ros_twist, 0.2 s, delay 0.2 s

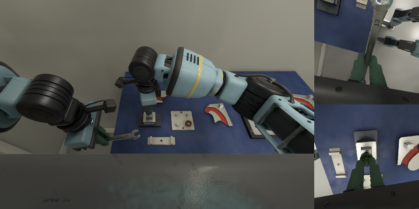R 423 32 102, 0 -1 -100, 99 16 0, 13. L 278 160 143, 1 -21 -98, -100 -7 0, 12. Base. Head 0 54. Camera 114 0 552, 59 0 -81, 0 -100 0

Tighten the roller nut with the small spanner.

right_twist: {linear: {x: 0.000, y: 0.000, z: 0.000}, angular: {x: 0.00, y: 0.01, z: -1.48}}
right_gripper: {position: 0.009}
left_twist: {linear: {x: 0.000, y: 0.000, z: 0.000}, angular: {x: 0.00, y: 0.00, z: 0.00}}
left_gripper: {position: 0.000}
cmd_vel: {linear: {x: 0.000, y: 0.000}, angular: {z: 0.00}}
head: {pan: 0.00, tilt: 0.00}
